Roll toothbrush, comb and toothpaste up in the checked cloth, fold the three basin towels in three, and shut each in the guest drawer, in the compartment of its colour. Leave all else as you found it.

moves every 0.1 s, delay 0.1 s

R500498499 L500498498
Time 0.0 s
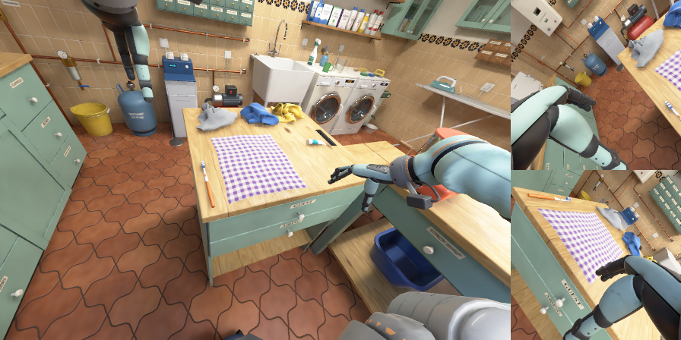C543 R573574313497600499450500587080t513490603i518589604m503589605e631538240 L456528322500600498554498416080t513510603i518411604m503410605e432494239 E465529

E490499
E466497
E433494
E403492
E385490
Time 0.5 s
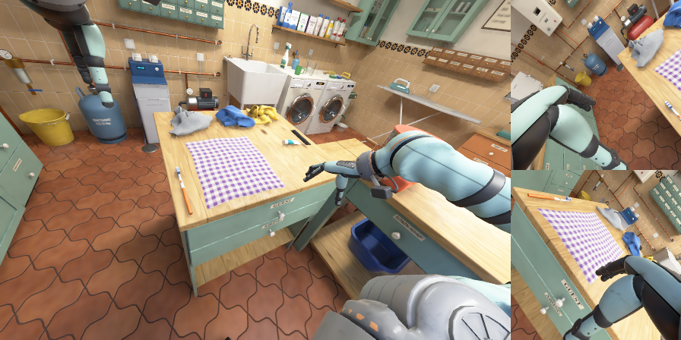C540 R557575325498600498435500576080t513490603i518589604m503589605e627539263 L440529312500600498568498427080t513510603i518411604m503410605e431495227 E455529

E384490
L500499498 E400492
E432494
hold
hold
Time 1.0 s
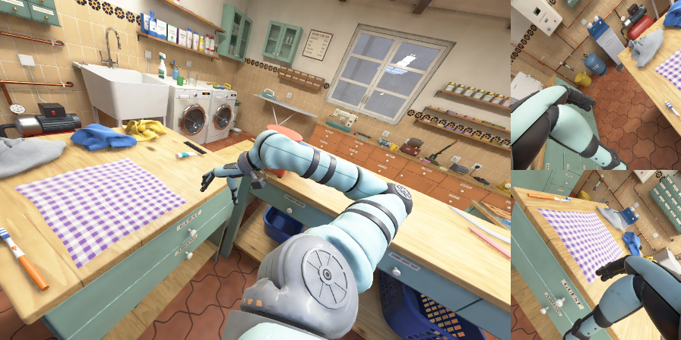C529 R498579340499600497405500532080t513490603i518589604m503589605e589543324 L404534268501600498596498473080t513510603i518411604m503410605e441499191 E424526

hold
hold
hold
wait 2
B499498499
B495491497
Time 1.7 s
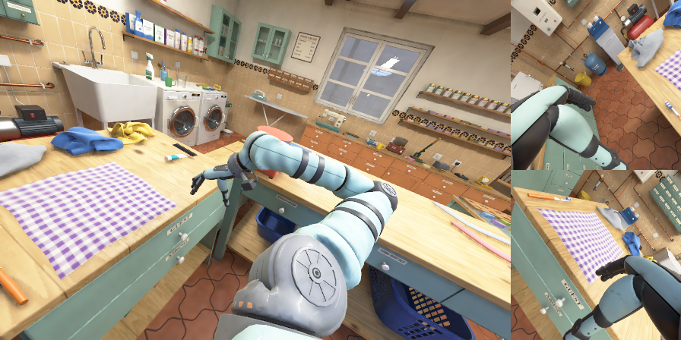C528 R494579340499600497404500529080t513490603i518589604m503589605e587544326 L403534265501600498597498476080t513510603i518411604m503410605e442499189 E423526

B490482494
B485474490
B481467487
B477460485
B474453483
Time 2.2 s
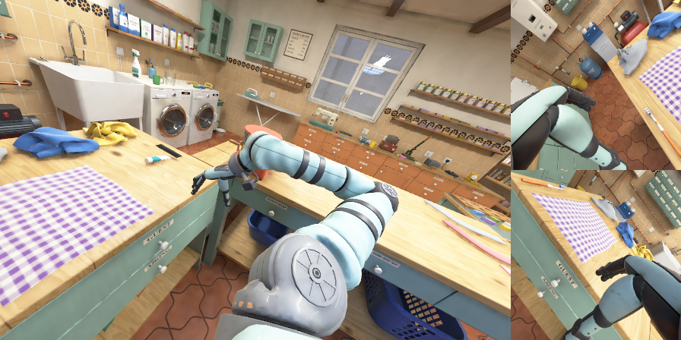C528 R495579340499600497404500529080t513490603i518589604m503589605e585544325 L403534265501600498597498476080t513510603i518411604m503410605e441499187 E423526

B471449481
B469446479
B467443478
B467442478
B467443478
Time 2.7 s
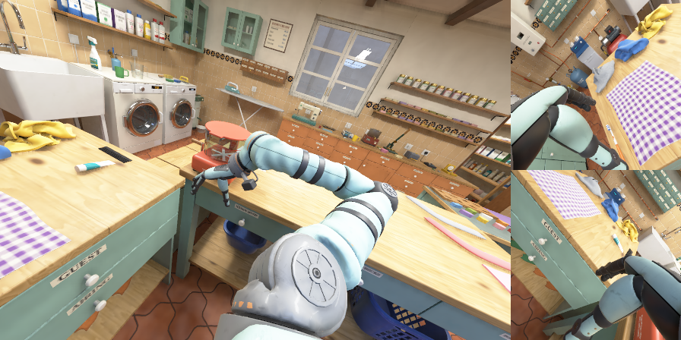C528 R495579340499600497404500529080t513490603i518589604m503589605e584544324 L403534266501600498597498476080t513510603i518411604m503410605e440499186 E423526

B468445479
B470448480
R500498497 B473452482
B476458484
B480464487
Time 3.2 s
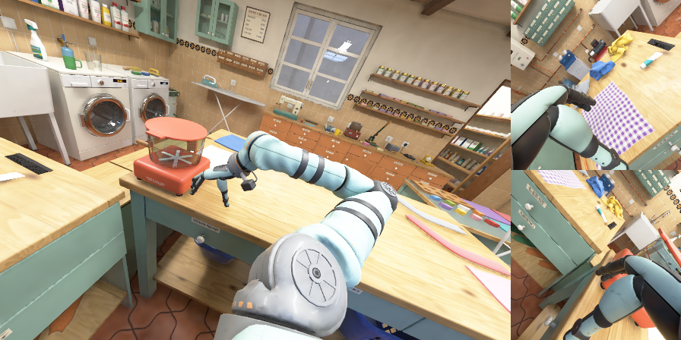C529 R494580340499600497404500529080t513490603i518589604m503589605e583544324 L403534265501600498597498476080t513510603i518411604m503410605e440499186 E423526

B484472490
B489480492
B494489495
L499499497
hold
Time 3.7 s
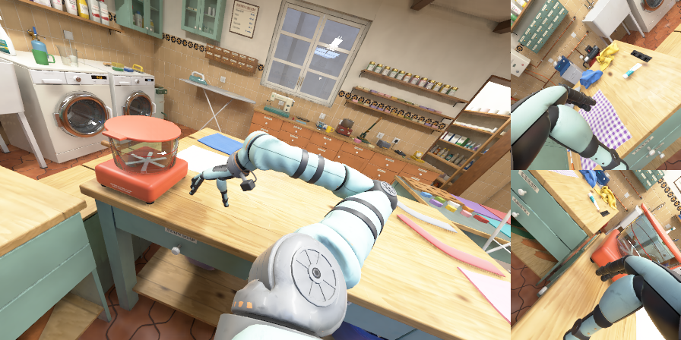C529 R494580339499600497404500529080t513490603i518589604m503589605e585543325 L402534265501600498597498476080t513510603i518411604m503410605e441499187 E423526

hold
hold
hold
L502498500 E504501
E521504
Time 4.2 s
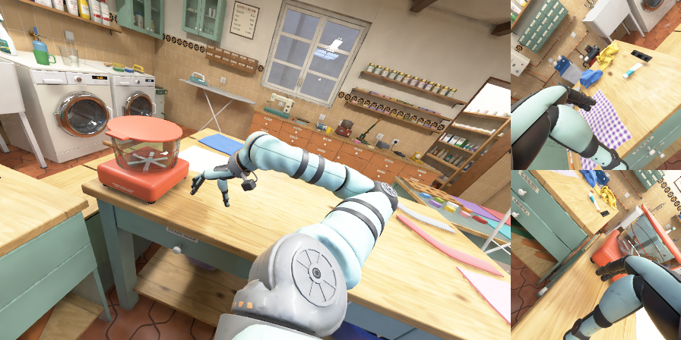C529 R494580340499600497404500529080t513490603i518589604m503589605e587544326 L403534266501600498597498476080t513510603i518411604m503410605e442499189 E423526

E549507
R500498498 E581512
E610516
E632520
E646522
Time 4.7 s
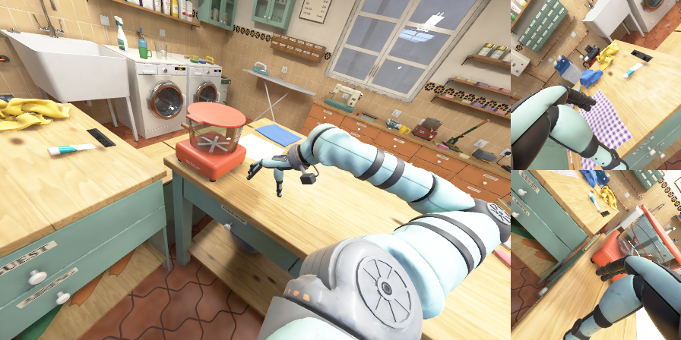C537 R537576334498600498422500563080t513490603i518589604m503589605e618540286 L424530300501600498581498441080t513510603i518411604m503410605e432496214 E444529

E650522
E645521
E629519
E604515
E571511
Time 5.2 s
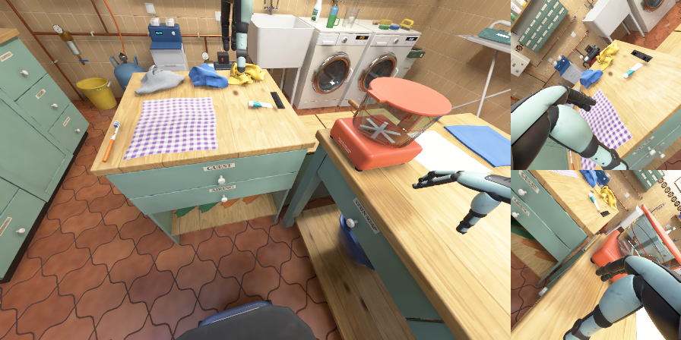C552 R602570278497600500488500599080t513490603i518589604m503589605e626534188 L497525332499600498517498401080t513510603i518411604m503410605e443490266 E489536

hold
hold
hold
hold
hold
hold
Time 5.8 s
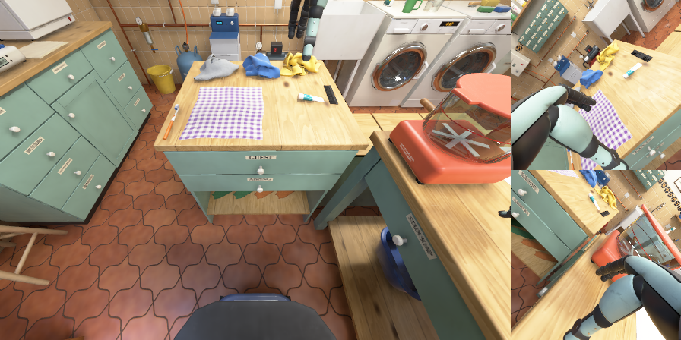C554 R610570259497600500506500600080t513490603i518589604m503589605e617534166 L516524331498600498499498400080t513510603i518411604m503410605e451489276 E500537

hold
L499499499
L501503498499500498500
L507511496496501495500
L513520494493503490500e498510509
L519529491490503485500e495514512
L525535485485502481500e493520517
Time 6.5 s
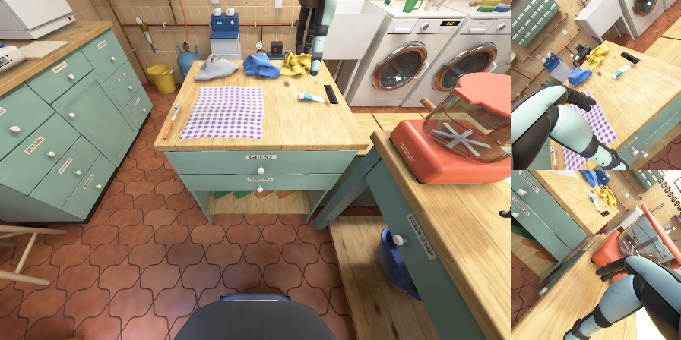C554 R610569259497600500506500600080t513490603i518589604m503589605e617533166 L522531329509599490496490401080t513510603i518411604m503410605e450491278 E500537

L531538478480501475500e492525520
L535537470475498470500e489530521
L535533464469494466500e486535522
L534523460462490463500e484540522
L530511459454485462500e482545521
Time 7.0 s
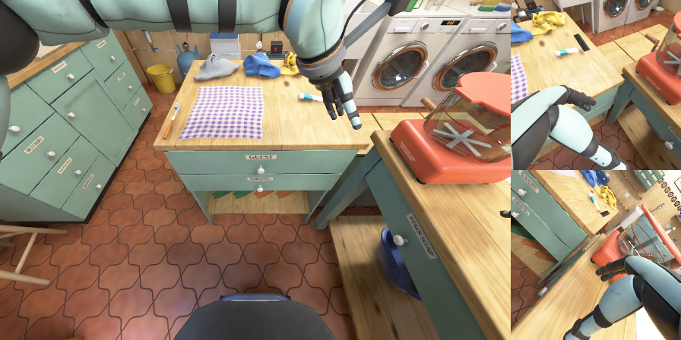C554 R610569259497600500506500600080t513490603i518589604m503589605e617534166 L542552312556567451485450415080t513510603i518411604m503410605e445505288 E500537

L524500464447481462500e480550519
L515490475441477463500e478553515
L503487489435474465500e477557511
L491490503431472468500
L480498516429471471500
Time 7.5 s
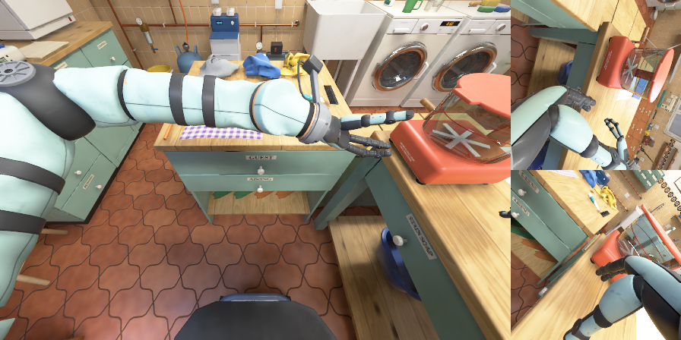C554 R610570259497600500506500600080t513490603i518589604m503589605e617534166 L554547297588461473457411488080t513510603i518411604m503410605e435531297 E500537

L470510524428470474500
L462525525430471477500e477556492
L457538521433472480500e477552487
L454548514437472483500e479549484
L454553504443473486500e481544481
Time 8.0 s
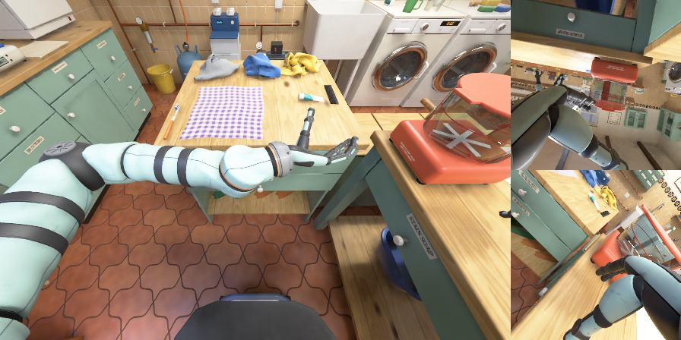C554 R610569259497600500506500600080t513490603i518589604m503589605e617534166 L536556314551469580415468542080t513510603i518411604m503410605e422560294 E500537

L455553495449475489500e482539480
L458550487456476492500e484533480
L462545482463479494500e487528481
L467536480469482496500e489522483
L472529480475485498500e491518486
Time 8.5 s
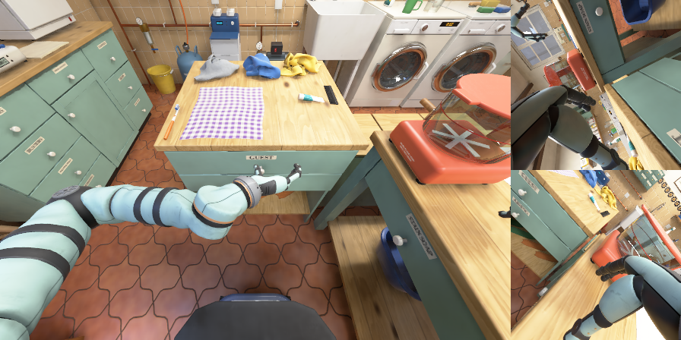C554 R610570259497600500506500600080t513490603i518589604m503589605e618534166 L512586312512542590401508510080t513510603i518411604m503410605e412580284 E500537

L478521483482488499500
L485514488488492500500
L491506493493496500500
hold
hold
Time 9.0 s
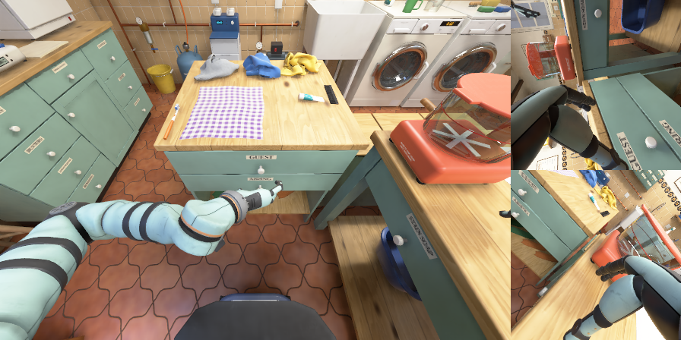C554 R610569259497600500506500600080t513490603i518589604m503589605e618534166 L503595306500564577401510492080t513510603i518411604m503410605e408586278 E500537

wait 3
L499498498
L499497498
hold
hold
L499501501501500501500m500501500
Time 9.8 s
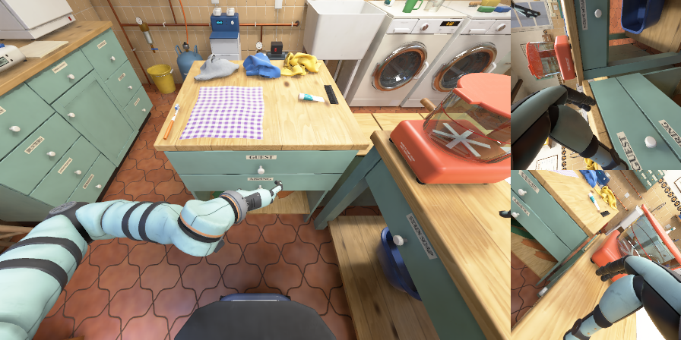C554 R610569259497600500506500600080t513490603i518589604m503589605e618534166 L503595306499564577401509492080t513510603i518411604m503410605e408586278 E500537

L500512510504500502500t500499500i500501500
L502524519507501503500t500491503i500506502m500503501
L503529523508502503500t500498501i500502501m500502500
L502530524508503503500t500495501i500506501m500507500
L503530525509503504500t500495500i500504500m500510500
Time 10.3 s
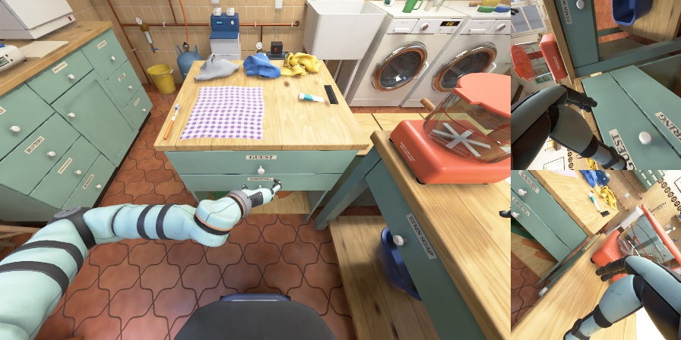C554 R610569259497600500506500600080t513490603i518589604m503589605e618534166 L504606315498555583400505494079t513506605i518414605m503413606e408589276 E500537

L504530525509502504500t500492500i500507500m500511500e507504500
L504529525509502503500t500491500i500505499m500505500
L504527524508503503500t500497500m500505500
L501519520505502502500t500496500i500500499
L499510517i500502500m500504500
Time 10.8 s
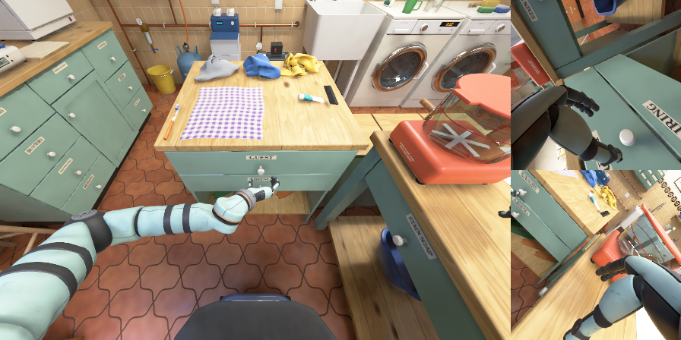C554 R610570259497600500506500600080t513490603i518589604m503589605e618534166 L507622329499542591400499499060t513497605i518424606m503424606e412592276 E500537

L499506516i500501500m500501500
L498505516t500489500i500507500m500504499
L498505516t500499500i500499500m500501500
L499505516t500499500i500499500m500501500
L499505514t500504499i500500499m500499500
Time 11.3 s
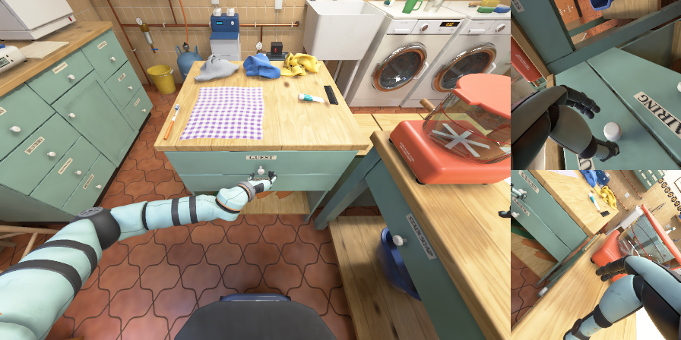C554 R610570259497600500506500600080t513490603i518589604m503589605e618534166 L507626339499541591400499499050t513491605i518427606m504428605e414592277 E500537

L498504512
L498501507
L499499502t500501500
hold
hold
Lt500496500i500504500m500503500
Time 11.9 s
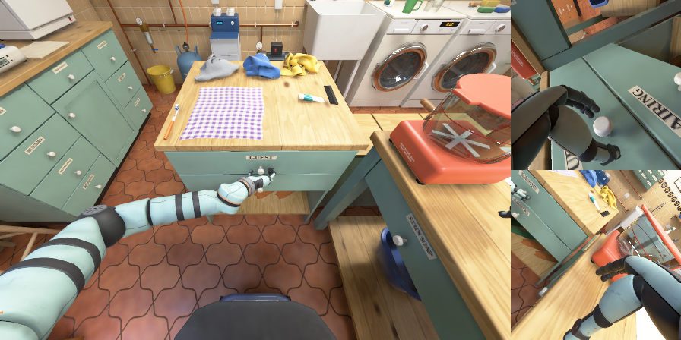C554 R610570259497600500506500600080t513490603i518589604m503589605e618534166 L507628343499541591400499499054t513494604i518428605m504427605e416592278 E500537

Lt500494500i500506500m500505500
hold
Lt500495500i500505500m500505500
Lt500496500i500505500m500505500
Lt500496500m500505500
Lt500496500i500504500m500505500
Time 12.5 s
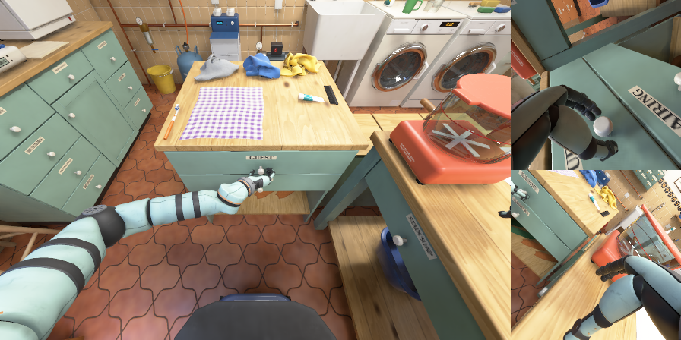C554 R610570259497600500506500600080t513490603i518589604m503589605e618534166 L507628343499541591400499499040t513488604i517435605m504434605e416592278 E500537

Lt500496500i500504500m500505500
Lt500496500i500504500m500505500
Lt500496500i500504500m500505500
Lt500496500i500504500m500505500
Lt500496500m500505500
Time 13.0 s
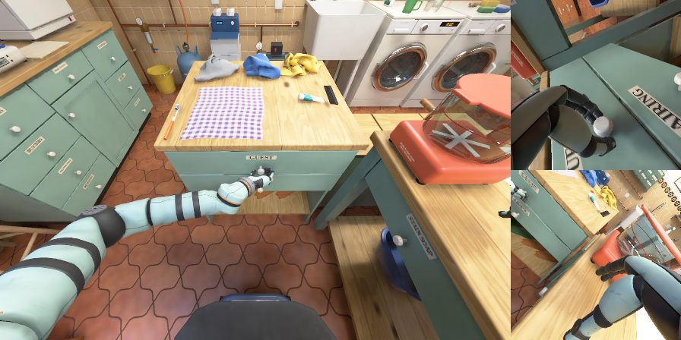C554 R610570259497600500506500600080t513490603i518589604m503589605e618534166 L507628343499541591400499499028t513482604i517441605m504441605e416592278 E500537

Lt500496500i500499500m500505500
Lt500496500i500498500m500503500
Lt499496500m500499500
Lt500497499i500503500m500502499
Lt501489497i500509498m500506498
Lt501487496i500511498m500508497
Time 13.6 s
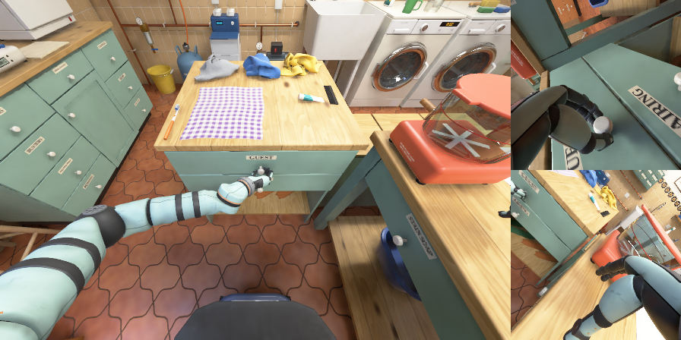C554 R610570259497600500506500600080t513490603i518589604m503589605e618534166 L507628343499541591400499499022t513477604i518441605m504444606e416592278 E500537

Lt501484495i500512497m500508497
Lt502481493i499513496m500508496
Lt502479493i499513496
Li499515496m501509497
hold
L499499498t502479492
L500499495
L500498489t502477492i499516495
L501499479t503475489i499518493m501511495
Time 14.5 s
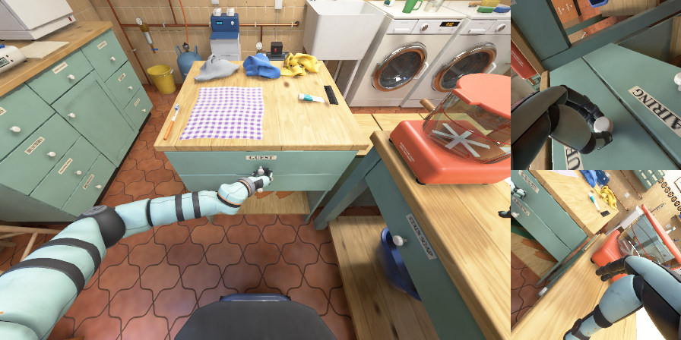C554 R610570259497600500506500600080t513490603i518589604m503589605e617534166 L507628342498541591400499499017t513475604i518443605m503447606e416592278 E500537

L500499471t503472487i499519492m501512494e494507492
L500498466t504470486i499520492e492507491
L500498465
L500497466t503471487
L500496467
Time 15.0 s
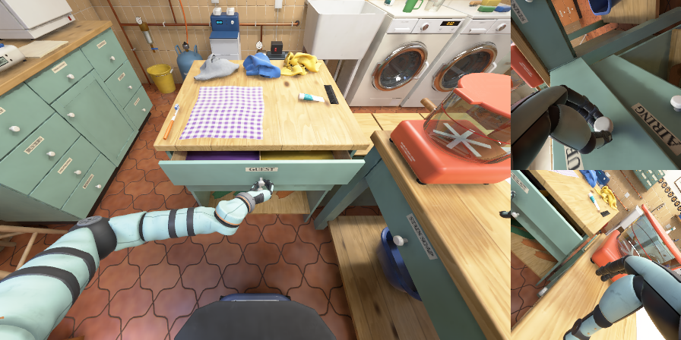C554 R610569259497600500506500600080t513490603i518589604m503589605e617534166 L506627327498541591400499499016t513474604i517443605m503447606e413595273 E500537

L501496467
L501497466
L500497465e497510487
L500498466e497509487
L500499466
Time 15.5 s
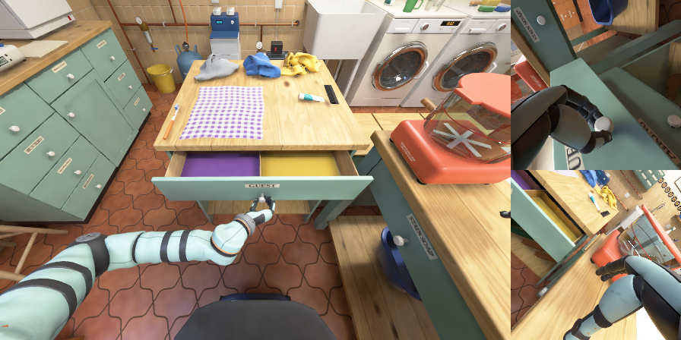C554 R610569259497600500506500600080t513490603i518589604m503589605e617534165 L506627311498541591400499499016t513474604i516443605m503447606e410601266 E500537

L500499466
L501499467
L501498468
L501498468e501510485
L501499468e501509485
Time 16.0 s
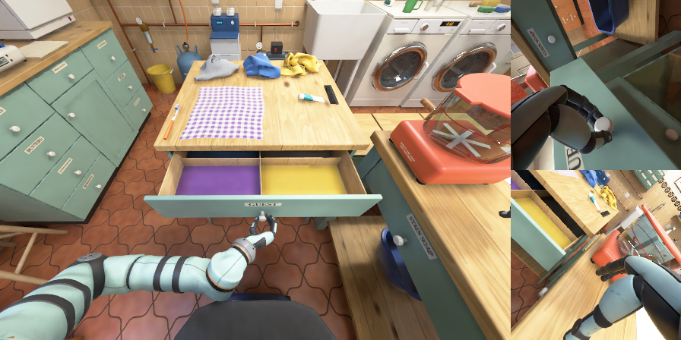C554 R610569259497600500506500600080t513490603i518589604m503589605e618534166 L506627295498541591400499498016t513474604i516443605m503447606e410608257 E500537

L501499474
L500499481
L501499485
L501499486
L501499489
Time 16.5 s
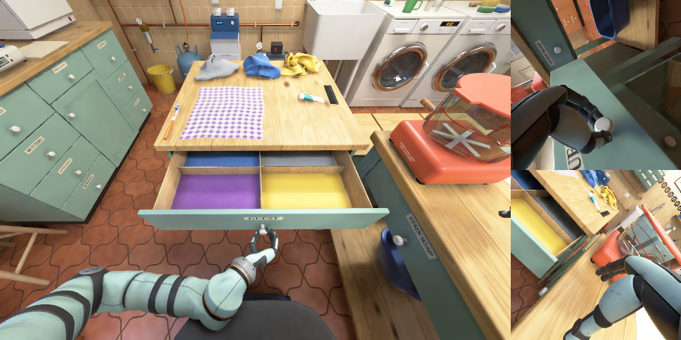C554 R610570259497600500506500600080t513490603i518589604m503589605e618534166 L506628285498541591400499498016t513474604i516444605m503447606e410611250 E500537

hold
hold
hold
L501499505
L501499515
L501499526e500490519
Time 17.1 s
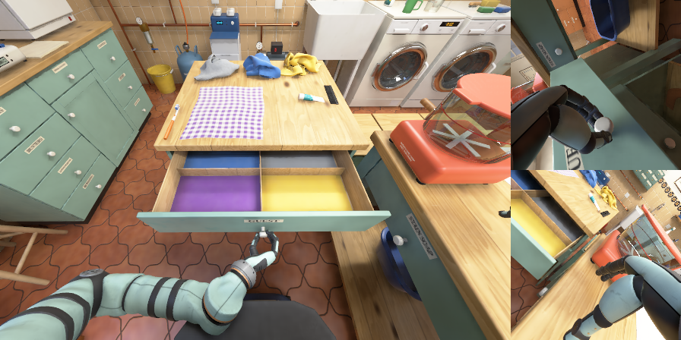C554 R610569259497600500506500600080t513490603i518589604m503589605e618534166 L506628285498541591400499499016t513475604i516444605m503448606e410612250 E500537

L500500533e499487523
L500500535e500487522
L500500535e501487521
L500499535
L500499535
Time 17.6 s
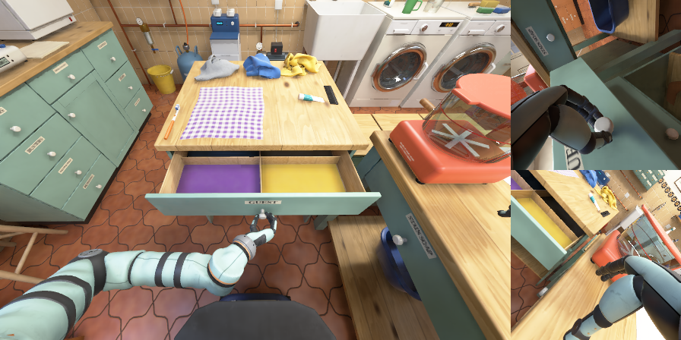C554 R610570260497600500506500600080t513490603i518589604m503589605e618534167 L507628301498541591400499499016t513475604i516444605m504448606e410606260 E500537

L500499535
L500498536
L500498536
L499498536e504484519
L498498535
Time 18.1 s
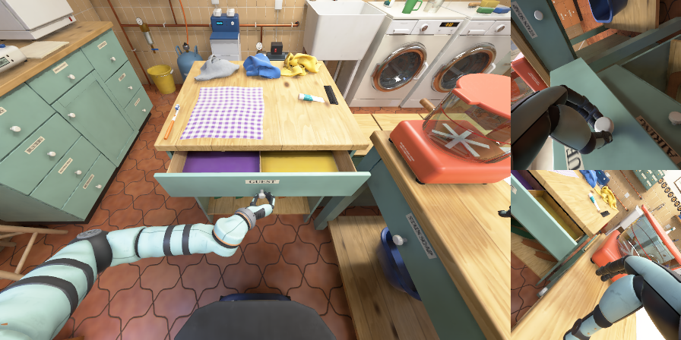C554 R610570259497600500506500600080t513490603i518589604m503589605e618534167 L507628319498541591400499499016t513475604i516444605m504448605e411600269 E500537

L498499536
L498499536
L498499533
L499500524
L499500514
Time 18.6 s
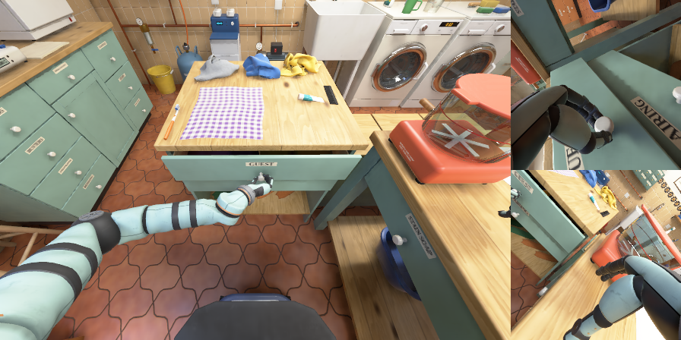C554 R610570259497600500506500600080t513490603i518589604m503589605e618534167 L507628337499541591400499499016t513475604i516444605m504448605e415593277 E500537

L499500509
L499500509
L499500510
L499500510
L499500507
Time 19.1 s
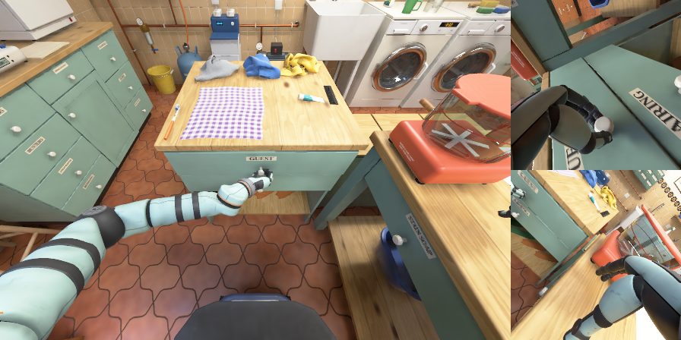C554 R610570259497600500506500600080t513490603i518589604m503589605e618534167 L507628343499541591400499499016t513475604i516444605m504448605e416592279 E500537

L499500504
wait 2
Lt501484495i501510497m500506497
Lt500499500i500501500m500501500
Lt500501500i500499500m500499500
Lt500501500i499498500m500498500
Lt500501500i499498500m500497500
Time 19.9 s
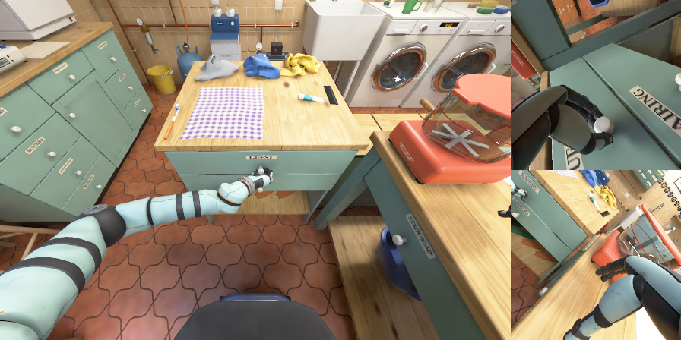C554 R610570259497600500506500600080t513490603i518589604m503589605e618534167 L507628344499541591400499499020t513477604i517442605m503447606e417591279 E500537

Lt500501500i499498500m500497500
Lt500509500i500492500m500490500
Lt500514500i501486500m500485500
Lt500514500i502487500m500485500
Lt500509500i502493500
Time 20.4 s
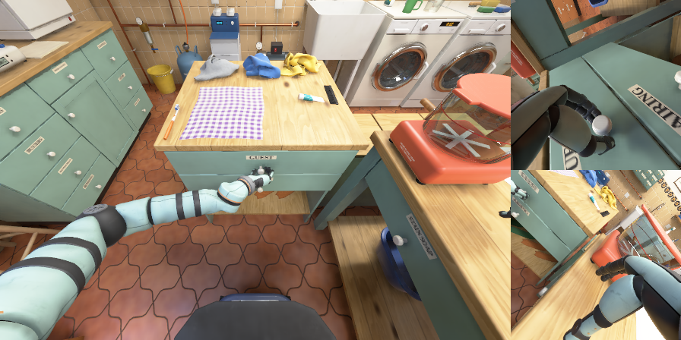C554 R610570259497600500506500600080t513490603i518589604m503589605e617534166 L507628344499541591400499499035t512484604i516434605m503438606e417591279 E500537

Li501499500
hold
hold
hold
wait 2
L499495491
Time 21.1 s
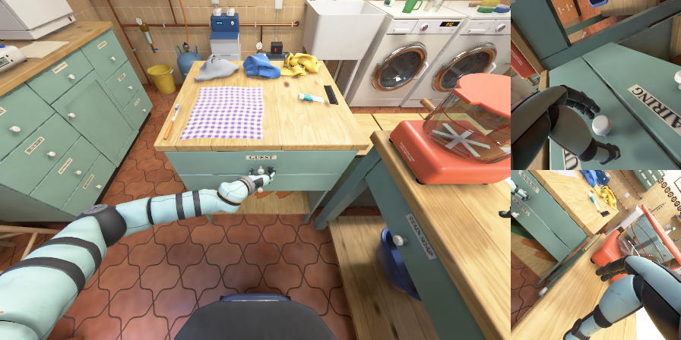C554 R610570259497600500506500600080t513490603i518589604m503589605e617534166 L507628344499541591400499499052t512493604i518428605m503428606e417591279 E500537

L498491482
L499489479e492498498
L501489478t500501500i500499500m500499500
L501490478
L498488478499500500500
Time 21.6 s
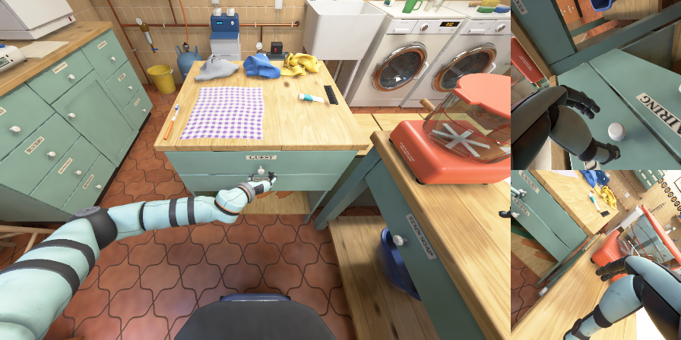C554 R610570259497600500506500600080t513490603i518589604m503589605e618534166 L507624334499541591400499499053t512494604i518428605m503428606e413591277 E500537

L492479479494499499500
L486470479489498498500
L484466479486498498500
L484466479486499498500e481469508
L482466478486499498500e480467507
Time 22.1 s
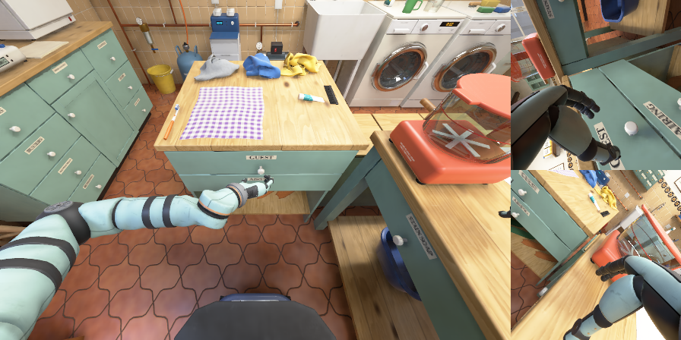C554 R610570259497600500506500600080t513490603i518589604m503589605e618534166 L501611323498556583400501497054t512494604i518427605m503427606e405585278 E500537

L480466476485498498500e480468503
L480467477485498498500e480466501
L480468479486498498500t500499500i500501500e480462499
L477471487486499499500e478459495
L473474496486499500500
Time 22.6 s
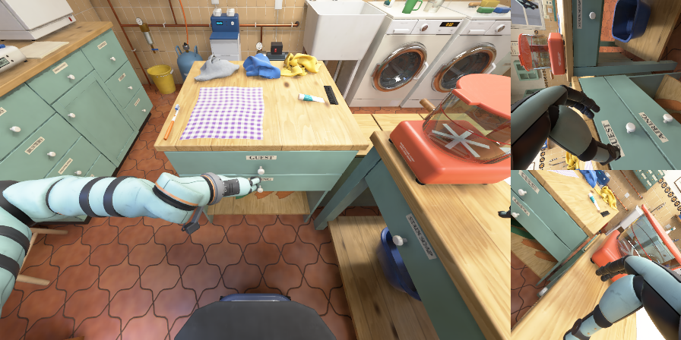C554 R610570259497600500506500600080t513490603i518589604m503589605e618534166 L489595312498576565400503494054t512494604i518427605m503427606e394566279 E500537

L469475498486499500500m500501500
L467475497486499500500i500501500
L467475498485499500500
L468474501485499500500
L469475502486499499500t500499500
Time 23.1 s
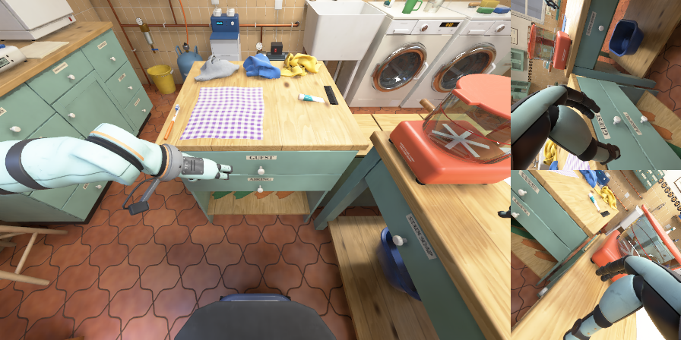C554 R610570259497600500506500600080t513490603i518589604m503589605e618534166 L472583310496590543400500492052t512493604i518429605m503428606e381544270 E500537

L469476502486499499500
L468476501486500500500t500495500i500503500m500502499
L470477500487500500500t500499500i500501500m500501500
L481485500492499500500
L493493500
